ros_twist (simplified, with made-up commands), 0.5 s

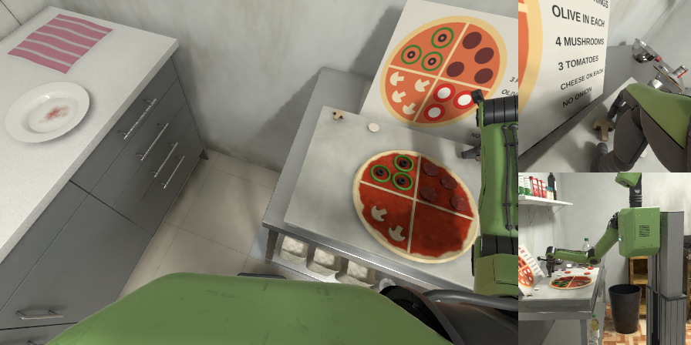R 495 -554 958, 3 -2 -100, 2 -100 3, 28, tips 16 17 107, 16 77 108, 6 44 74, -10 40 66. Camera 114 4 1530, 47 3 -88, 7 -100 0

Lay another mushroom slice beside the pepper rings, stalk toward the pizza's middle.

twist: {linear: {x: 0.000, y: 0.000, z: -0.010}, angular: {x: 0.04, y: 0.06, z: 0.00}}
gripper: {position: 0.028}
thumb: {thumb_x: 0.000, thumb_y: 0.000, thumb_z: 0.000}
index: {index_x: 0.000, index_y: 0.000, index_z: 0.000}
middle: {middle_x: 0.000, middle_y: 0.000, middle_z: 0.000}
ring: {ring_x: 0.000, ring_y: 0.000, ring_z: 0.000}
